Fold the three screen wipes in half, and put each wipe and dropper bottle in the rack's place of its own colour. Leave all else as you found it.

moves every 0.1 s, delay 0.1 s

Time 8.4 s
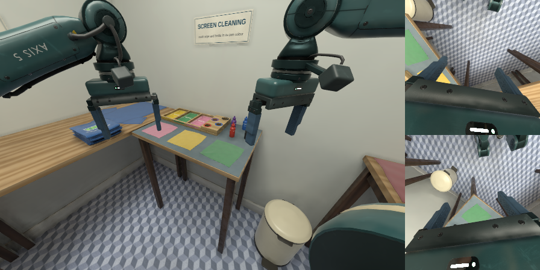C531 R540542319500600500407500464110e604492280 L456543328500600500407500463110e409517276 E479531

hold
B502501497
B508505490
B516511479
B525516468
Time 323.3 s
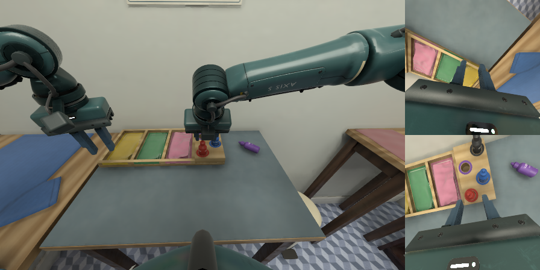C537 R503567337498588548600500503044e576503301 L436560315500600510405503469029e376520268 E500537

R510495496497496500500
R507496497497497500500
R503498499498498500500
R501500500
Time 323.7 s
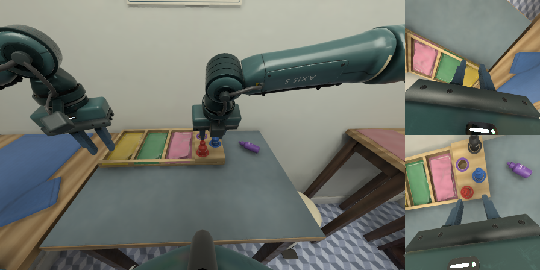C537 R507565335496590544600500508044e582503299 L436560315500600510405503469029e376520268 E500537

hold
hold
R504500500499499499500
R507501500498497499505e507499497
R512501501497495500500
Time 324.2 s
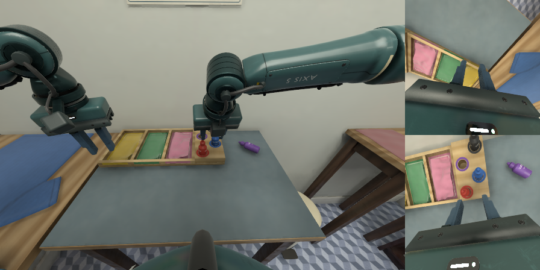C537 R508565335496590543600500510044e583504299 L436560315500600510405503469029e376520268 E500537

R515500501496494500500
R518499501495493499500
R520500502494492498500
R520500502493491498500
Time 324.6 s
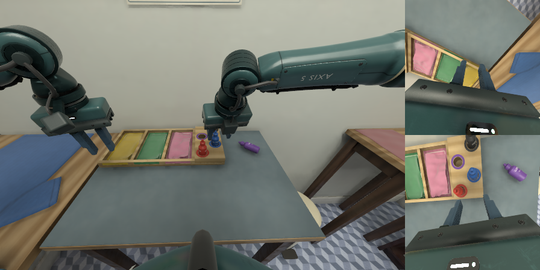C537 R514565336493593537598500518049e590506297 L436560315500600510405503469029e376520268 E500537

R520501502493491498500
R519501503494491498504
R518501504494491498500
R517501505494491498500
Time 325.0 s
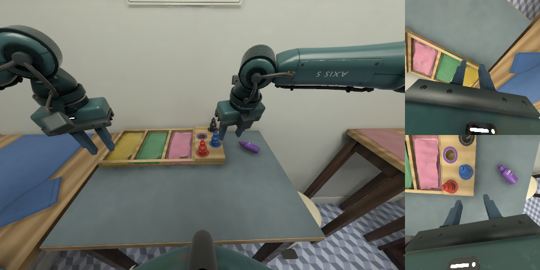C537 R522565337491596527595500531050e597509295 L436560315500600510405503469029e376520268 E500537

R516501505494491497500
R516502505494491497500
R516503505494492497500
R516504506494492497500
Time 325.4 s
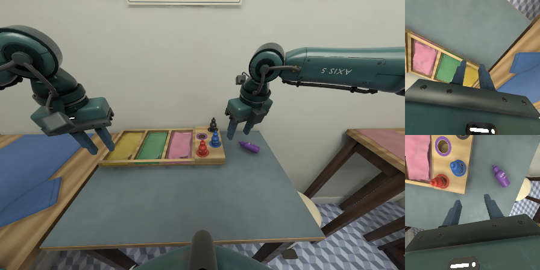C537 R529566339492598517590500544053e600512294 L436560315500600510405503469029e376520268 E500537

R516505508495491497505
R515506509495491497500
R514506510495491496500
R513506510495491496500
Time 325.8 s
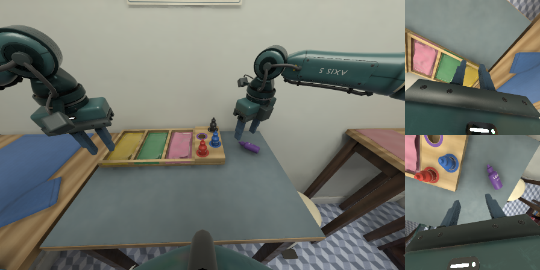C537 R536568342495600508583500555058e601515295 L436560315500600510405503469029e376520268 E500537

R513507510495491496500
R513508510495492495500
R512508510495492495500
R511510510494492495503
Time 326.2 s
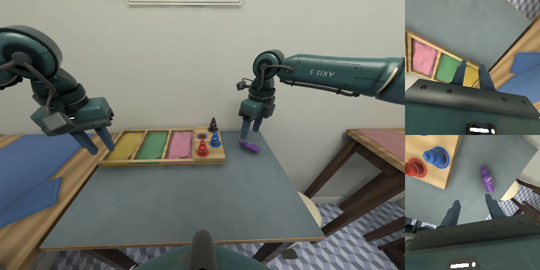C537 R542571346500600500576500566058e598517297 L436560315500600510405503469029e376520268 E500537

R511512511494492495500
R510515512495492494497
R509518512495493494500
R508520512496494494500
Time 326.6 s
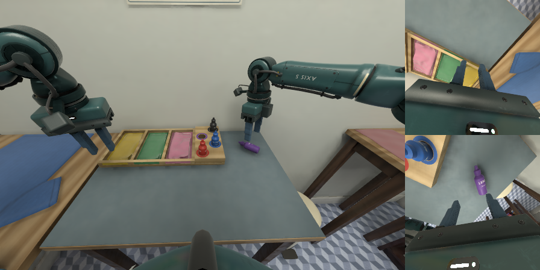C537 R546576351508599492567500574059e593520301 L436560315500600510405503469029e376520268 E500537

R507519511496495495500
R505514508497496496500
R503510506498497497500
R501506503
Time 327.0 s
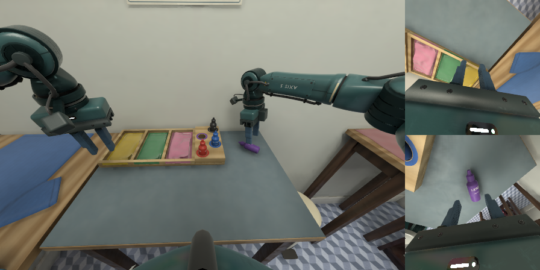C537 R549583355516598487561500579055e588523305 L436560315500600510405503469029e376520268 E500537

R500502501
Re498496500
hold
hold
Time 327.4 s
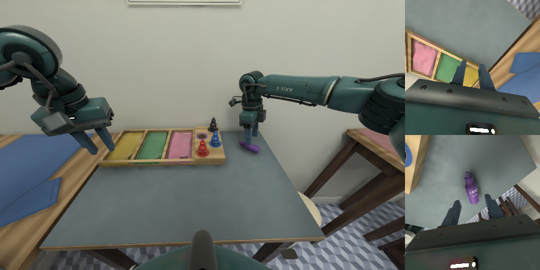C537 R550585356518597486560500580055e586523305 L436560315500600510405503469029e376520268 E500537

hold
R500502501
R500504501500500499500
R500506501
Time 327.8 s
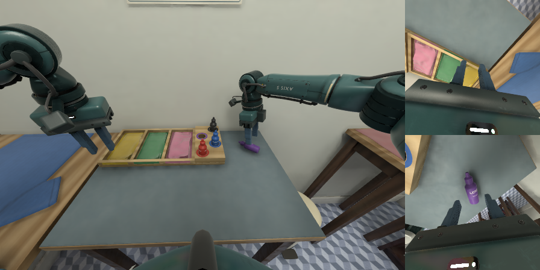C537 R550585356518597487560500580055e586523305 L436560315500600510405503469029e376520268 E500537

R500506500
R500506500
R500506500
R499506500
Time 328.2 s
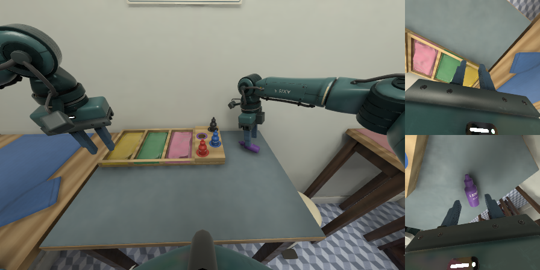C537 R549587356519597486560499580055e585524306 L436560315500600510405503469029e376520268 E500537

R499506500
R500506501499500499500
R500506501
R500505500
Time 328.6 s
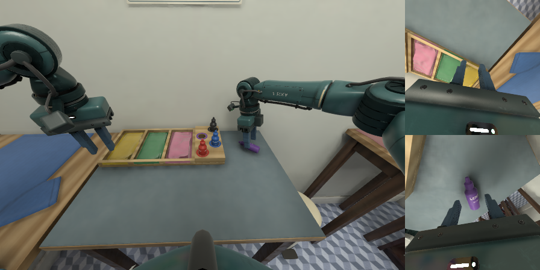C537 R549590357520597486560500580055e585525306 L436560315500600510405503469029e376520268 E500537

R500505500
R500506500
R499507500
R499506500
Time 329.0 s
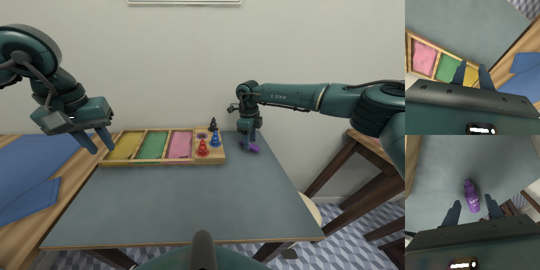C537 R549593356520597485560500580055e584527307 L436560315500600510405503469029e376520268 E500537

R499505501
R499505501499500499500
R499506500
R499505500
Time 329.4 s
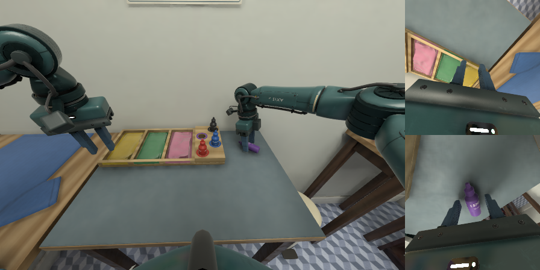C537 R549595357521597485560500580055e583528307 L436560315500600510405503469029e376520268 E500537

R500504500
hold
hold
hold
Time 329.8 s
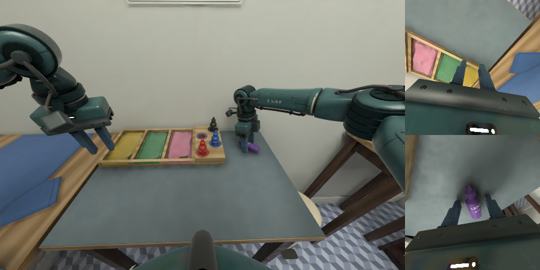C537 R549596357521597485560500580055e583529308 L436560315500600510405503469029e376520268 E500537

R500500500500500500495
hold
R500500500500500500495
hold
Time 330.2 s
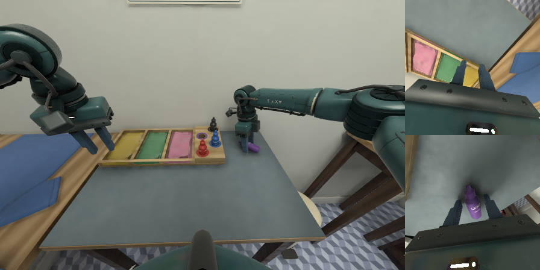C537 R549596357521597485560500580046e583529308 L436560315500600510405503469029e376520268 E500537

R500500500500500500495
hold
R500500500500500500495
hold
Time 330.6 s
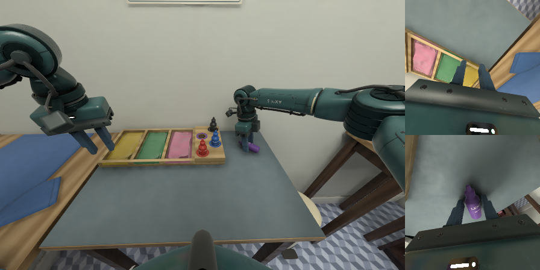C537 R549596357521597485560500580036e583529308 L436560315500600510405503469029e376520268 E500537

R500500500500500500495
hold
R500500500500500500495
hold
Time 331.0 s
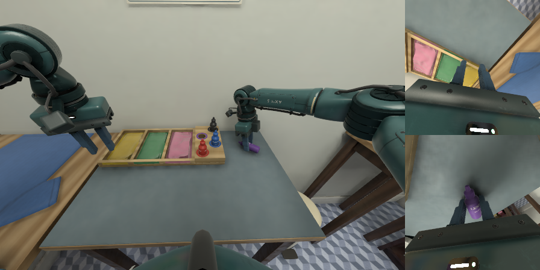C537 R549596357521597485560500580030e583529308 L436560315500600510405503469029e376520268 E500537

R500500500500500500495
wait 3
R500496499501500501500
R500492499
R500487499502500503500
R500486498503500504500
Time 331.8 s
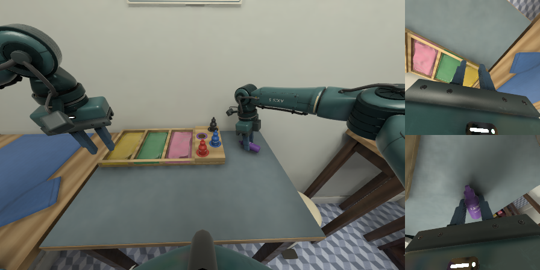C537 R549595356520597485560500580029e584528307 L436560315500600510405503469029e376520268 E500537

R500486499504500506500
R498488500505499507500
R497490500507499509500
R497491501508499511500
